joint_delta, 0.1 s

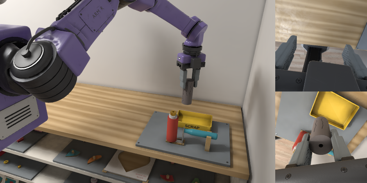R joints 127 5 -29 69 43 -74 128, 579 -441 198, -1 0 -100, 63 -77 -1, 40. L joints 129 -13 31 37 20 -113 66, 599 15 380, 0 0 -100, 0 -100 0, 94. Torso joints 805. Base. Camera -238 -583 537, 83 37 -42, 40 -92 -1

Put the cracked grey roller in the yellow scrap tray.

R391545516376505504509490 L504502500506500502499500 B500500500
